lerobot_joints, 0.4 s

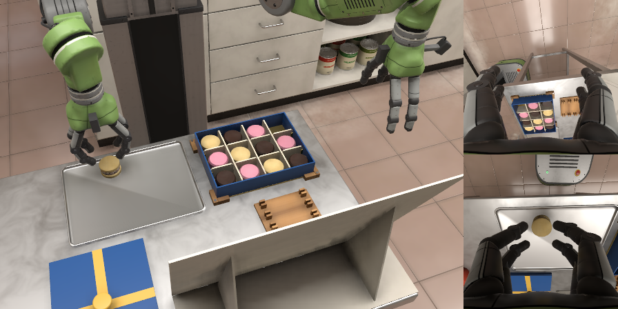R joints -5 -42 63 96 112 157 24, 350 -176 950, 0 0 -100, -5 100 0, 39, tips 18 -27 147, 18 28 147, -18 28 147, -18 -28 147. L joints 29 -13 80 51 75 -165 -141, 447 400 1035, 0 0 -100, 99 -13 0, 126, tips 19 73 147, 18 -74 146, -18 -74 146, -18 74 146. Torso joints 782. Base. Camera 1014 -100 1630, -64 19 -75, 28 96 1
{"right_j1.pos": -4.7, "right_j2.pos": -42.3, "right_j3.pos": 62.8, "right_j4.pos": 95.9, "right_j5.pos": 111.7, "right_j6.pos": 157.2, "right_j7.pos": 23.8, "right_grip.pos": 31, "right_thumb_x.pos": 18.3, "right_thumb_y.pos": -27.5, "right_thumb_z.pos": 146.6, "right_index_x.pos": 18.4, "right_index_y.pos": 27.6, "right_index_z.pos": 146.8, "right_middle_x.pos": -18.4, "right_middle_y.pos": 27.9, "right_middle_z.pos": 146.5, "right_ring_x.pos": -18.4, "right_ring_y.pos": -27.9, "right_ring_z.pos": 146.6, "left_j1.pos": 28.8, "left_j2.pos": -12.7, "left_j3.pos": 80.4, "left_j4.pos": 50.7, "left_j5.pos": 75.0, "left_j6.pos": -165.0, "left_j7.pos": -140.9, "left_grip.pos": 100, "left_thumb_x.pos": 18.7, "left_thumb_y.pos": 73.5, "left_thumb_z.pos": 146.7, "left_index_x.pos": 18.4, "left_index_y.pos": -73.9, "left_index_z.pos": 146.4, "left_middle_x.pos": -18.4, "left_middle_y.pos": -74.3, "left_middle_z.pos": 146.3, "left_ring_x.pos": -18.4, "left_ring_y.pos": 74.2, "left_ring_z.pos": 146.3, "t1.pos": 781.9, "forward.pos": 0.0, "left.pos": 0.0, "turn_left.pos": 0.0}

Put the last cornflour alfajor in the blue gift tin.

{"right_j1.pos": -4.9, "right_j2.pos": -40.0, "right_j3.pos": 57.1, "right_j4.pos": 96.6, "right_j5.pos": 118.0, "right_j6.pos": 149.9, "right_j7.pos": 30.3, "right_grip.pos": 31, "right_thumb_x.pos": 18.2, "right_thumb_y.pos": -27.5, "right_thumb_z.pos": 146.6, "right_index_x.pos": 18.4, "right_index_y.pos": 27.4, "right_index_z.pos": 146.6, "right_middle_x.pos": -18.4, "right_middle_y.pos": 28.1, "right_middle_z.pos": 146.5, "right_ring_x.pos": -18.4, "right_ring_y.pos": -28.1, "right_ring_z.pos": 146.6, "left_j1.pos": 28.8, "left_j2.pos": -12.7, "left_j3.pos": 80.5, "left_j4.pos": 50.6, "left_j5.pos": 75.1, "left_j6.pos": -165.0, "left_j7.pos": -140.9, "left_grip.pos": 100, "left_thumb_x.pos": 18.7, "left_thumb_y.pos": 73.5, "left_thumb_z.pos": 146.7, "left_index_x.pos": 18.4, "left_index_y.pos": -73.6, "left_index_z.pos": 146.4, "left_middle_x.pos": -18.4, "left_middle_y.pos": -74.5, "left_middle_z.pos": 146.2, "left_ring_x.pos": -18.4, "left_ring_y.pos": 74.3, "left_ring_z.pos": 146.1, "t1.pos": 781.7, "forward.pos": -0.1, "left.pos": 0.0, "turn_left.pos": 0.0}
